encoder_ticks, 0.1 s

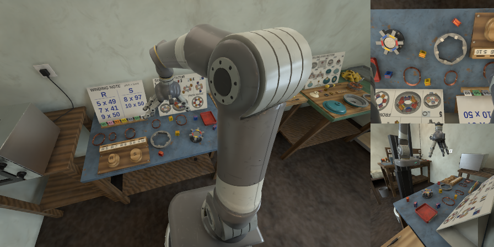R joints -3 11 12 104 -24 77 -96, 533 115 359, 0 0 -100, 0 100 0, 152, tips 0 -93 176, 30 123 158, 0 90 178, -30 123 158. Torso joints 805. Base. Camera 16 141 870, 63 -13 -77, -20 -98 0
2011,2175,2182,3227,1772,2928,956,152,0,-93,176,30,123,158,0,90,178,-30,123,158,805,0,0,2048

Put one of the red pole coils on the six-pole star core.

2009,2177,2182,3231,1774,2920,967,152,0,-89,178,30,125,157,0,85,180,-30,125,157,805,0,0,2048
